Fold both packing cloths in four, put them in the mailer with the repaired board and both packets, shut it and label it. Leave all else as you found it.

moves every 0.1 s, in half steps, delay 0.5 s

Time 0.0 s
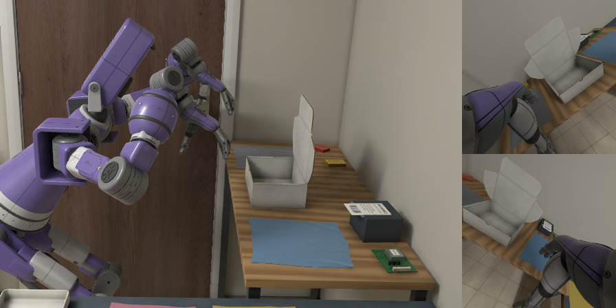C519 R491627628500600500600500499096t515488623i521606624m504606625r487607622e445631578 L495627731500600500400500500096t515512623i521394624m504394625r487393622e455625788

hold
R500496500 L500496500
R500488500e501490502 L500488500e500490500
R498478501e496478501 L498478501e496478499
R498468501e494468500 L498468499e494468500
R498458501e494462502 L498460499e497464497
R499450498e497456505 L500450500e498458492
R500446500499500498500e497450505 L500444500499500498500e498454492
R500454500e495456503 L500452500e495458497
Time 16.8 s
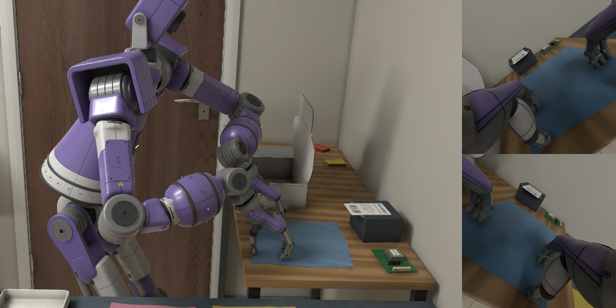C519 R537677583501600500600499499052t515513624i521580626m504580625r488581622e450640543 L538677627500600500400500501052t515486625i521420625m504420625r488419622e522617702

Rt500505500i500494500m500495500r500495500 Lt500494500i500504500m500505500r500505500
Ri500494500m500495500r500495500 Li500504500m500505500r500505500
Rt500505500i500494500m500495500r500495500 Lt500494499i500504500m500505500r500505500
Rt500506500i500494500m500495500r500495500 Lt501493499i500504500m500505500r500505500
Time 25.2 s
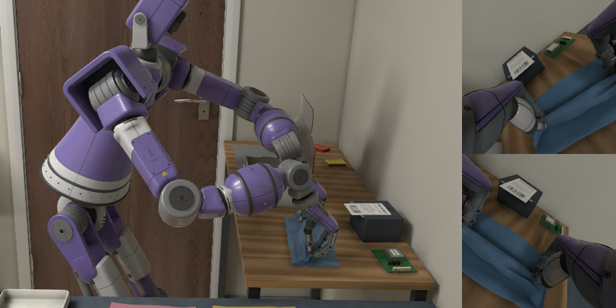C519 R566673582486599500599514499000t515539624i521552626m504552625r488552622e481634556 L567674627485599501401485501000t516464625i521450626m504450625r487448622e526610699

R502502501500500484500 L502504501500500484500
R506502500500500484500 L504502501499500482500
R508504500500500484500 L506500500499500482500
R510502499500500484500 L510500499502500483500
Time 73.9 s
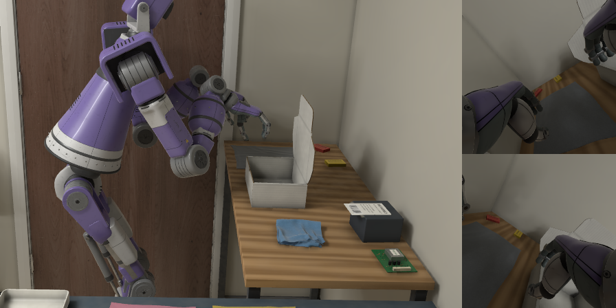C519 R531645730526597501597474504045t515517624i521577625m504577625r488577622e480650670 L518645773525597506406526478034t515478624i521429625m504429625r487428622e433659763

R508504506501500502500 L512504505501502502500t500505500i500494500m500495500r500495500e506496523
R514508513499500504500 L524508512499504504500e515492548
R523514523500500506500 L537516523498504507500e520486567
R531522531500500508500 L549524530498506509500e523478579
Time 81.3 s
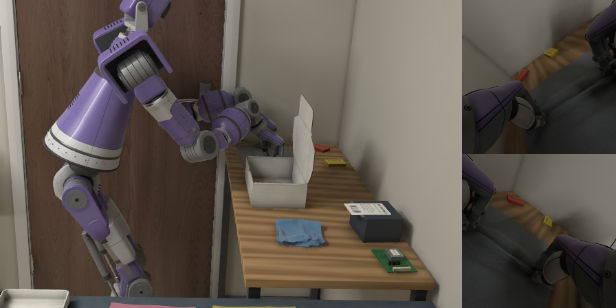C519 R550677750500600500600500508000t515537626i521552626m504550626r488547622e486643685 L548677793499600500400499492000t515458625i521452625m504450625r487453622e453647783

R499464496m501493497 L498462494501496498500m501505497e497490528
R497462495 L497460495499496498500e499488529
R498466494 L497464495500496500500e503492518
R501474496 L497474497t503485494
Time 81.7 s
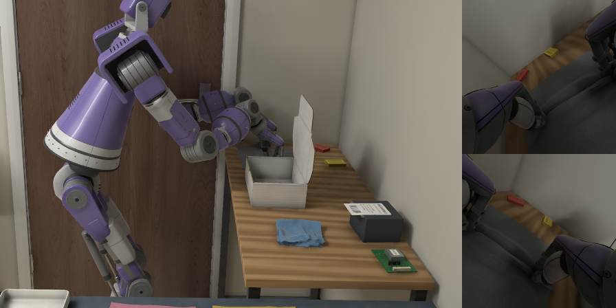C519 R550676750499600500600501508000t515538626i521552626m504550626r488547622e486643685 L548677793498600500400498492000t515458625i521452625m504450625r487453622e453648782

R501484496t502523491 L497484497
R501492498 L499490498
hold
L500500500
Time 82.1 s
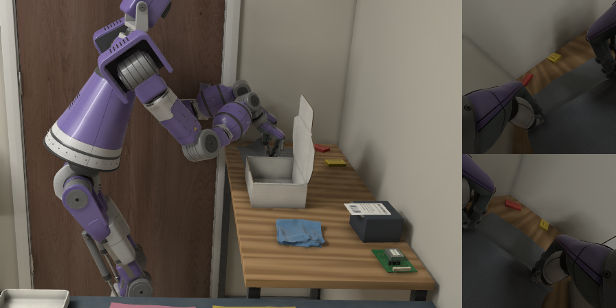C519 R549669749500600500600500508000t515537626i521551626m505549626r488547622e488642685 L547669792500600501401500489000t514454623i521450625m504452624r487453622e453646787

hold
hold
hold
hold
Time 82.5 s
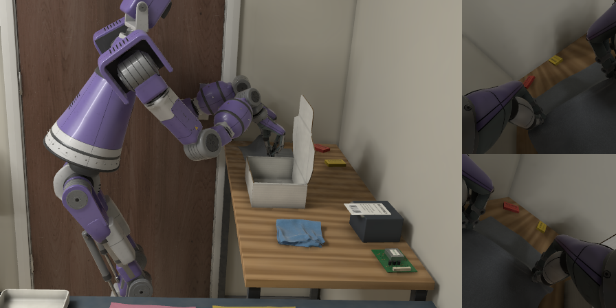C519 R550666749500600500600500508000t515537626i521551626m505549626r488547622e489642685 L547665791500600501401500489000t514454623i521450625m504452624r487453622e454645788

R498502501 L499502502
hold
L500502500
hold
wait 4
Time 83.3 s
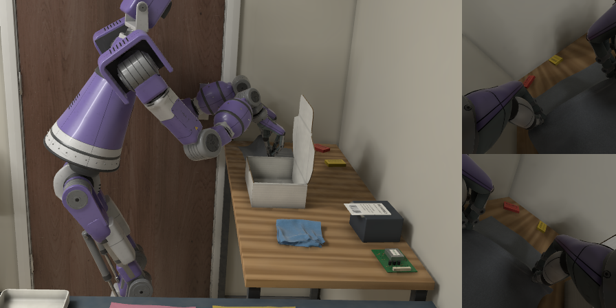C519 R550666749500600500600500508000t515537626i521551626m505549626r488547622e489642685 L547666792500600501401500489000t514454623i521450625m504452624r487453622e454645788

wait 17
R501500502
R499500504 L499500504 B500498500
R497500511 L497500511 B500495500
R496500516 L496500516 B500492500
R495500520 L495500520 B500490500
R493500522 L492500525 B500487500
R493500527 L493500527 B500486500
R492500525 L494500524 B500486500
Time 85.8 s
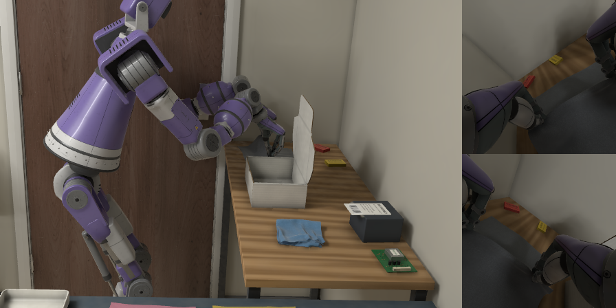C519 R549666749500600500600500508000t515537626i521551626m505549626r488547622e489641685 L547666792500600501401500489000t514454623i521450625m504452624r487453622e454645788

R493500527 L493500527 B500486500
R494500524 L492500525 B500487500
R495500520 L495500520 B500490500
R495500514 L496500516 B500493500
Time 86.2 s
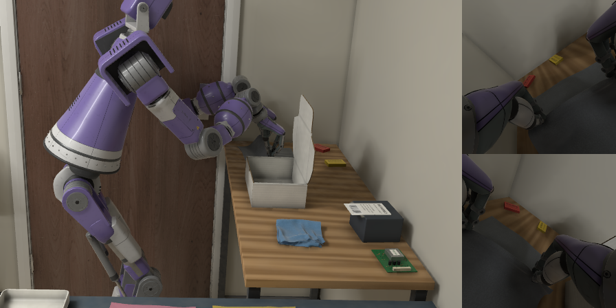C519 R550666749500600500600500508000t515537626i521551626m505549626r488547622e490641684 L546666792500600501401500489000t514454623i521450625m504452624r487453622e454645786

R496500509 B500496500
hold
L500502500
hold
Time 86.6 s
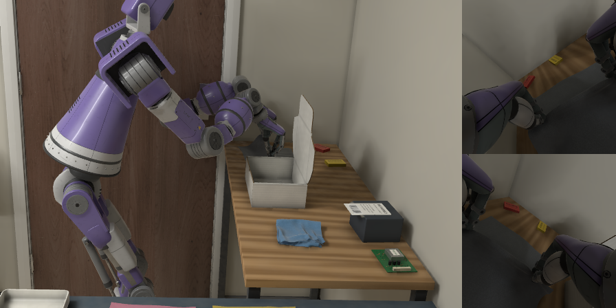C519 R550666749500600500600500508000t515537626i521551626m505549626r488547622e491639683 L547666791500600501401500489000t514454623i521450625m504452624r487453622e454644783

hold
hold
hold
R500500500
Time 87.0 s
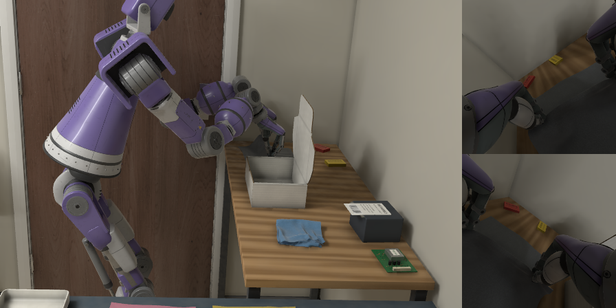C519 R549666749500600500600500508000t515537626i521551626m505549626r488547622e491639683 L547666792500600501401500489000t514454623i521450625m504452624r487453622e454644782

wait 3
R498490501 L499490498
R496478499499500498500e513494493 L497480497499498498500
R491462496501500496500e521488484 L495466495501498496500
R487452491500500494500e525486479 L488458495500498494500
R481448491500500494500e525484479 L481452492500498494500
R475458490500500494500e524488479 L475458492500496494500
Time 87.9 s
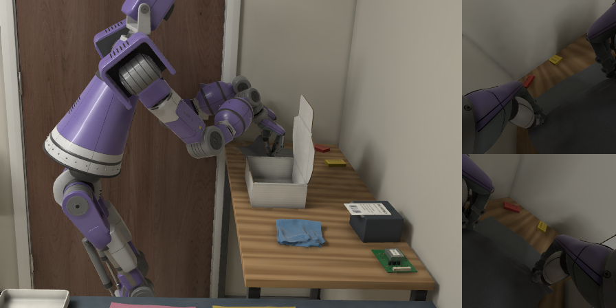C519 R549666749500600500600500508000t515537626i521551626m505549626r488547622e491639683 L547666792500600501401500489000t514454623i521450625m504452624r487453622e454644782

R466460490500500492500e519490478 L469460494500496492500
R460466490500500492500e510498485 L461466494500498492500
R454470491502500491500e497506490 L453470496502500491500
R449478495501500489500e491510496 L451476496501500489500
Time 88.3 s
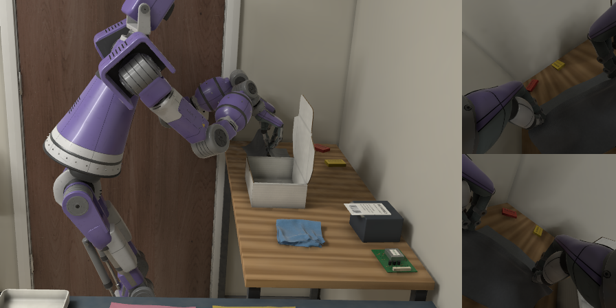C519 R547657748503600500600497507000t515537626i521551626m505549626r488547622e495637680 L545658790503600501401504487000t514454623i521450625m504452624r487453622e454644782

R451484496499500490500 L455484495502500491500
R460492498498500494500 L460490496500500494500
R469494500499500496500 L468492498501500496500
R480496501 L479496499
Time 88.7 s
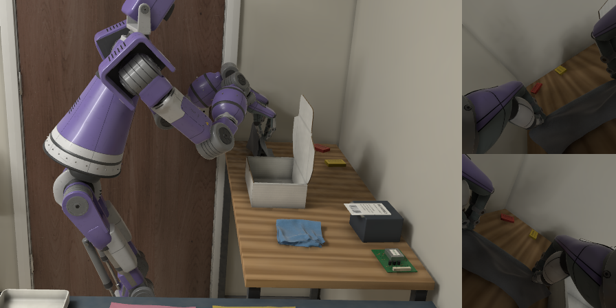C519 R540649746510600501599490507000t515537626i521551626m505549626r488547622e498635676 L538650789510600501402510485000t514454623i521450625m504452624r487453622e449646783

R488498501499500498500 L490500501499500498500
hold
hold
L500500500
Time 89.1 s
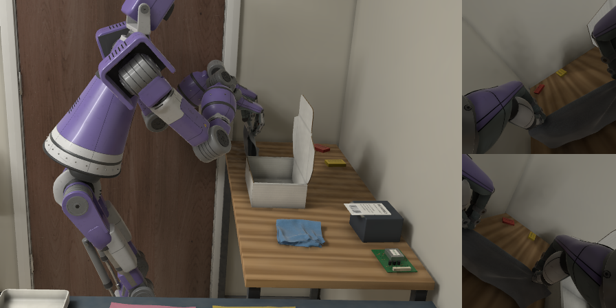C519 R531646745516599501598484507000t515537626i521551626m505549626r488547622e496637675 L529646788516599502402516485000t514454623i521450625m504452624r487453622e440649784

hold
hold
hold
R502500499
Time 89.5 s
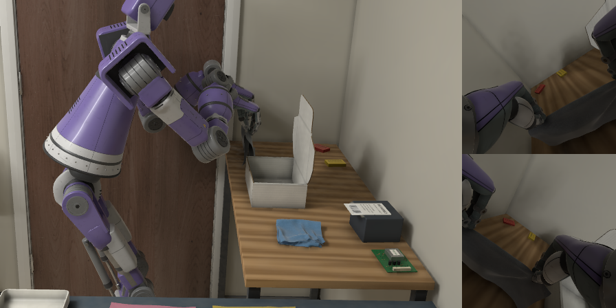C519 R529646745518598501598482507000t515537626i521551626m505549626r488547622e495638676 L527646788518598502403518485000t514454623i521450625m504452624r487453622e437650784

hold
hold
hold
hold
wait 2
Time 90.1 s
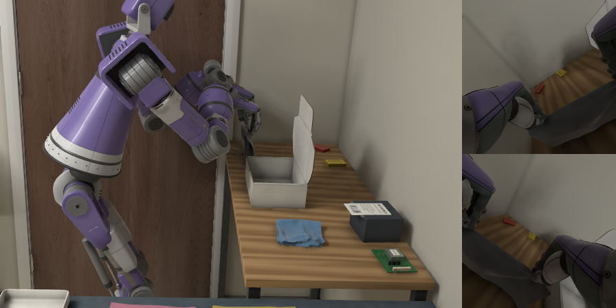C519 R529646745518598501598482508000t515537626i521551626m505549626r488547622e495638676 L527646788517598502403518485000t514454623i521450625m504452624r487453622e437650784

hold
hold
hold
hold
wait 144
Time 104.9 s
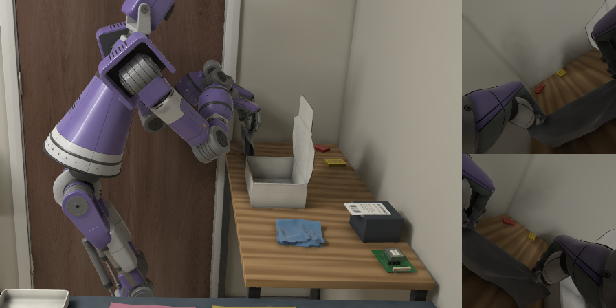C519 R529646745518598501598482508000t515537626i521551626m505549626r488547622e495638676 L527646788517598502403518485000t514454623i521450625m504452624r487453622e437650784

hold
hold
hold
hold
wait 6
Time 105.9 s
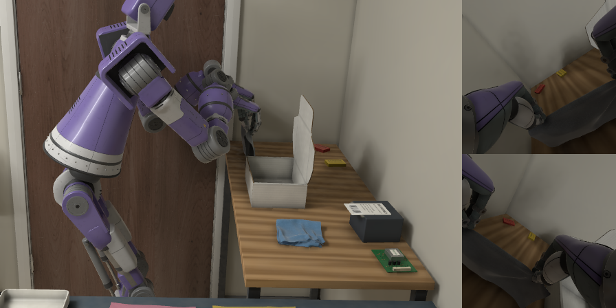C519 R529646745518598501598482508000t515537626i521551626m505549626r488547622e495638676 L527646788517598502403518485000t514454623i521450625m504452624r487453622e437650784

hold
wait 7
R496498501 L498496499
R492496502501500498500 L494492500501500498500
R488494501501500496500 L487484499501500496500
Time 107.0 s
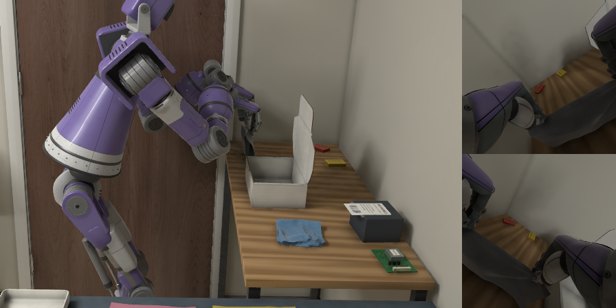C519 R529646745518598501598482508000t515537626i521551626m505549626r488547622e495638676 L527646788517598502403518485000t514454623i521450625m504452624r487453622e437650784

R484494502500500494500 L484482500500500494500
R484494502500500494500 L484482500502500493500
R485496500500500494500 L488484501503500495500
R490498501501500496500 L490488501501500496500
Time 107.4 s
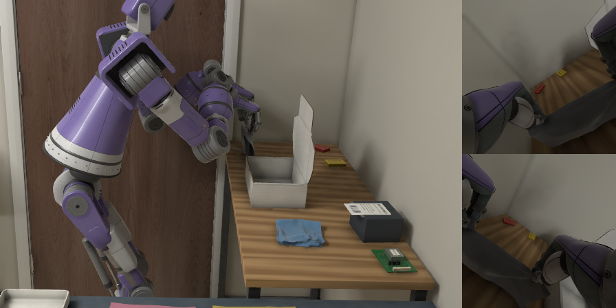C519 R528646745518598501598482507000t515537626i521551626m505549626r488547622e495638676 L527646788518598503403518485000t514454623i521450625m504452624r487453622e437650784

R494498500 L494492500
R496500501 L496496501
hold
L500500500
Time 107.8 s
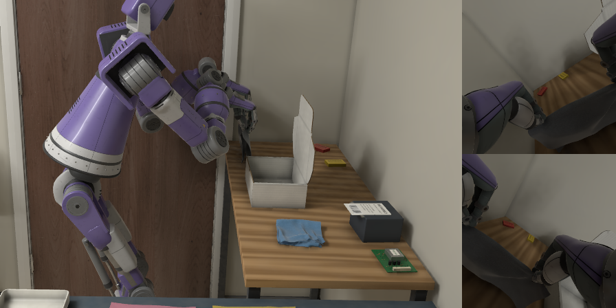C519 R525644746522597502597478507000t515537626i521551626m505549626r488547622e495638676 L524642788522597504404522486000t514454623i521450625m504452624r487453622e435650784

hold
hold
hold
L502498499
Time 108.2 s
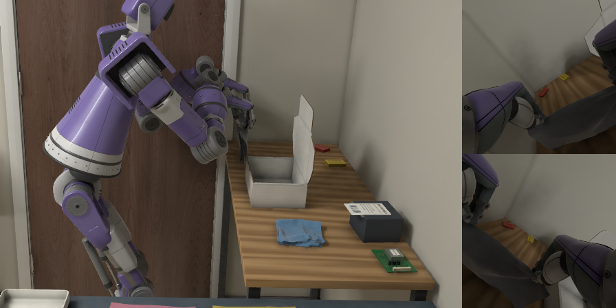C519 R524644746524597502597476507000t515537626i521551626m505549626r488547622e494639676 L522641789524597504404524486000t514454623i521450625m504452624r487453622e434651784

hold
hold
hold
hold
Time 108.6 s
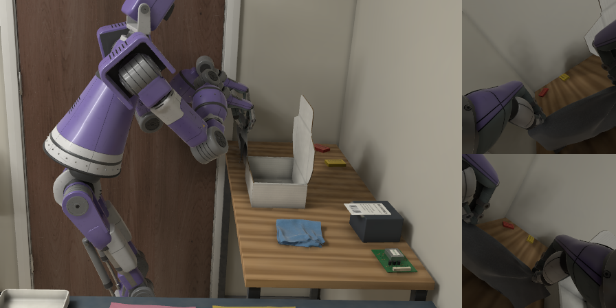C519 R524644746524597502597476507000t515537626i521551626m505549626r488547622e494639676 L522641788523597504404524486000t514454623i521450625m504452624r487453622e434650784

hold
hold
hold
hold
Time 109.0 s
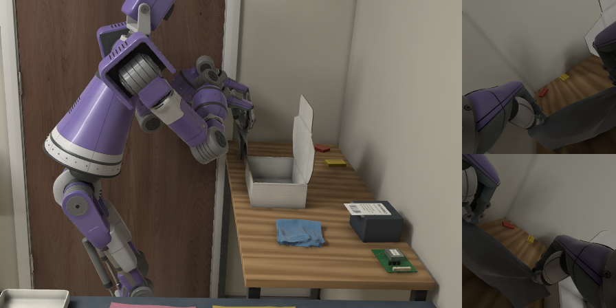C519 R524644746524597502597476507000t515537626i521551626m505549626r488547622e494639676 L523640788523597504404524486000t514454623i521450625m504452624r487453622e434650784

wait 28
R504506499 L504504501501500502500
R510512499501500502500 L511510501499500504500
R518520499500500506500 L519516501498500507500
R527524501499500511500 L527520501499500511500
R532522504499500513500 L533520502499500513500
R535516505499500513500 L535520501497500513500
R535516505499500513500 L533520502497500513500
R534518503499500513500e513488501 L534520503499500511500
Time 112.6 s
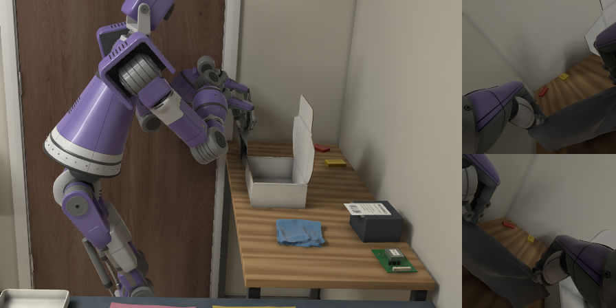C519 R525645746523597502597477507000t515537626i521551626m505549626r488547622e494639676 L524641789522597504404522486000t514454623i521450625m504452624r487453622e435650785

R534520503499500513500 L534522503499500511500
R534520503499500513500 L531526500499500511500
R530522503501500510500 L528528503499500511500
R527522501501500510500 L526530506499500511500
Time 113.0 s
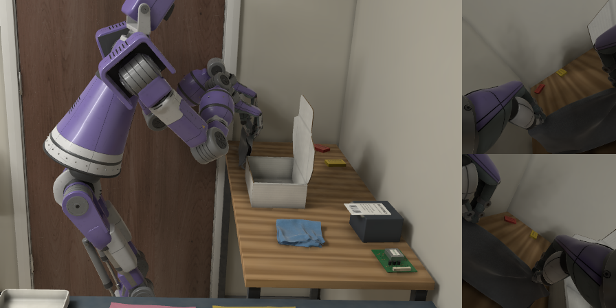C519 R531650746514599501599486507000t515537626i521551626m505549626r488547622e494639676 L530646789513599502402513485000t514454623i521450625m504452624r487453622e442648785

R529524501499500511500 L528530505499500511500
R530524503499500511500 L530532503499500511500
R528526503501500510500 L528532503499500511500
R524528504501500510500e513486501 L525534502498500509500
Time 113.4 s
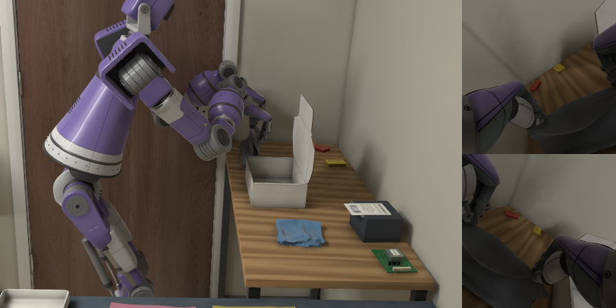C519 R538654747504600500600496507000t515537626i521551626m505549626r488547622e497636677 L536651789504600501401504485000t514454623i521450625m504452624r487453622e449645784

R521528503500500508500e520480497 L523532502498500509500
R523528500498500509500 L523534500498500509500
R525532500499500511500 L523536502498500509500
R523530500501500510500e511486503 L521538503500500508500
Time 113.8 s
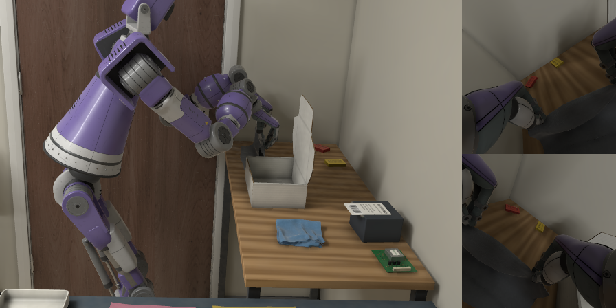C519 R544659747496600499600504507000t515537626i521551626m505549626r488547622e498635678 L542657790496600500401496485000t514454623i521450625m504452624r487453622e455643784

R519526501500500506500e515484500 L519532503500500506500
R516520500499500504500e511484501 L515526500500500506500
R513516501501500504500e507488502 L513518501499500504500
R509510502501500504500e506488500 L508514500
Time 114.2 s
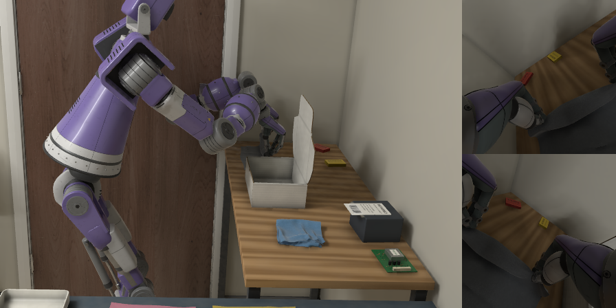C519 R549665748489599499599511507000t515538626i521551626m505549626r488547622e500631678 L547665790488599498402488486000t514454623i521450625m504452624r487453622e460640782

hold
R502500499 L500502500
hold
hold
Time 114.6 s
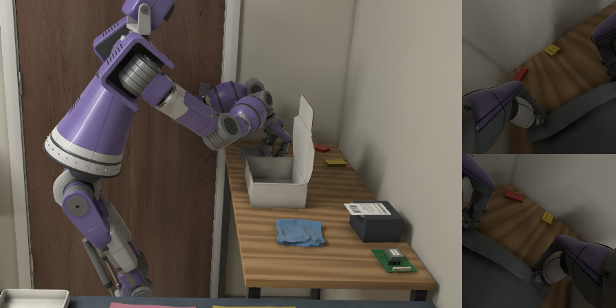C519 R553671748483599498598517507000t515538626i521551626m505549626r488547622e503628680 L551672791482598498403482486000t514454623i521450625m504452624r487453622e464638781

hold
hold
hold
hold
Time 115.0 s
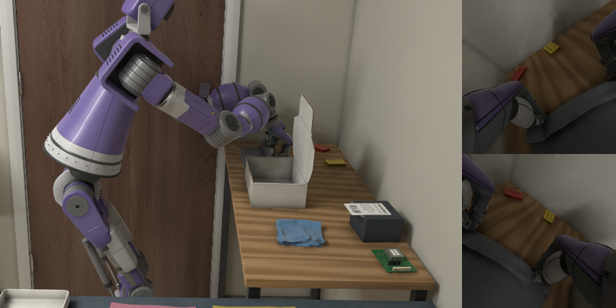C519 R554673748481598498598519507000t515538626i521551626m505549626r488547622e504626680 L552674791481598497403481486000t514454623i521450625m504452624r487453622e465637780

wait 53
R492496500501500498500 L494494502499500498500
R483490498500500494500 L484484502501500496500
R475482498501500489500 L473476501502498491500
R468476498501500487500 L465470499503498487500
R465472499500500485500 L460466496503500487500
R465470499500500485500 L460466498501500487500
R463468499501500487500 L460466498501500487500
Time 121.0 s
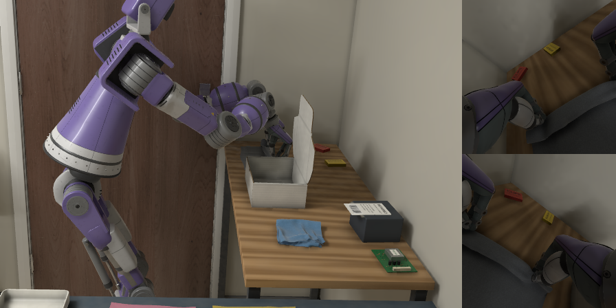C519 R553672748483598499598517507000t515538626i521551626m505549626r488547622e504627679 L551673791482598497403482486000t514454623i521450625m504452624r487453622e465637780

R463466499501500487500 L463466499501500487500
R464468497501500487500 L465466499503500487500
R462468496501500487500 L465466499503500487500
R460468496501500487500e500502494 L462470498501500487500
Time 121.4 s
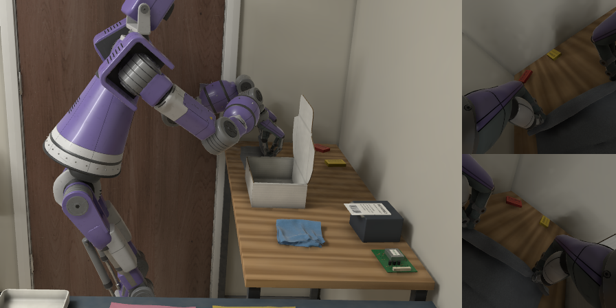C519 R547667748493600500599507507000t515538626i521551626m505549626r488547622e502630675 L544666790492600499401492485000t514454623i521450625m504452624r487453622e456642782

R458470497500500485500 L460472498501500487500
R458472497500500485500 L459474494503500487500
R456474497501500487500 L459472494503500487500
R460480496501500489500 L464476495501500489500
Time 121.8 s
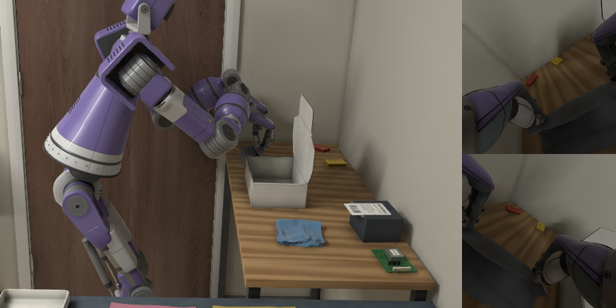C519 R539660747503600501600497507000t515538626i521551626m505549626r488547622e501633673 L536659790502600501401502485000t514454623i521450625m504452624r487453622e448646784

R466484497499500490500 L468482496502500491500
R475488498500500492500 L476488496500500494500
R483490498 L482492496500500494500
R491496498499500498500 L491496498
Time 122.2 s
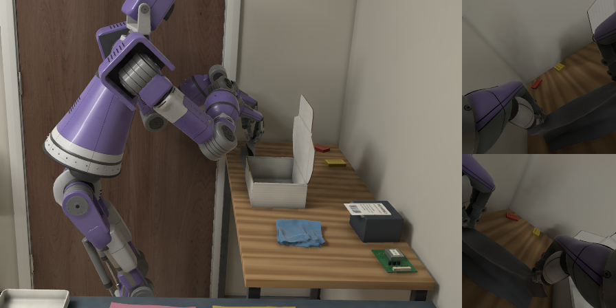C519 R530653747514599502599486507000t516538626i521551626m505549626r488547622e500634672 L528652790513599502402513485000t514454623i521450625m504452624r487453622e438649785

hold
hold
hold
hold
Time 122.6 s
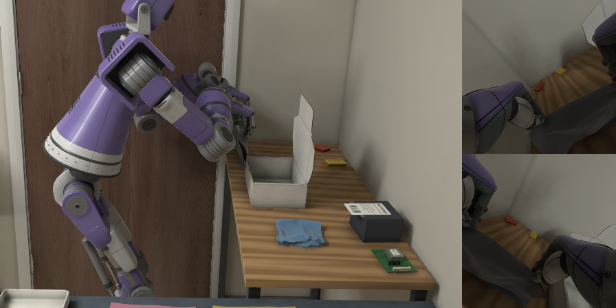C519 R524650746521598502598479507000t516538626i521551626m505549626r488547622e499635673 L522648789519598503403519485000t514454623i521450625m504452624r487453622e431651785

hold
hold
hold
hold
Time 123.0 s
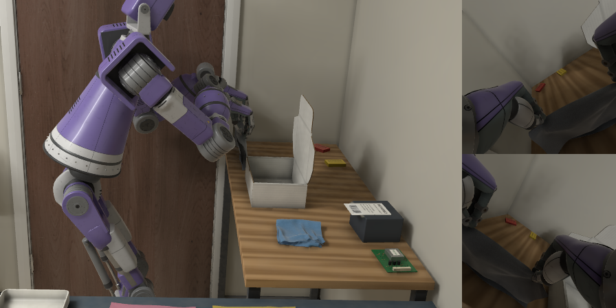C519 R523649746521598502597479507000t516538626i521551626m505549626r488547622e499635673 L522648789520598503403521485000t514454623i521450625m504452624r487453622e430651784

hold
hold
hold
hold
